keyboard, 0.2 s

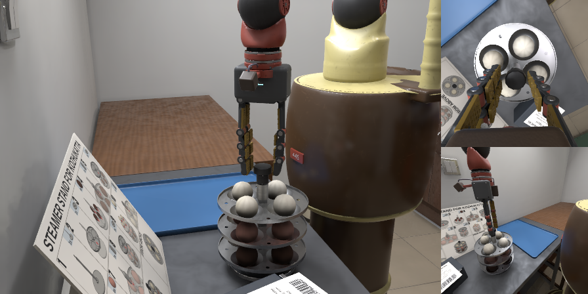R 71 277 749, 0 100 1, 94 0 -33, 43. Camera 490, -1 31 95, 100 2 0

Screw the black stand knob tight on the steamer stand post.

> s1 q9
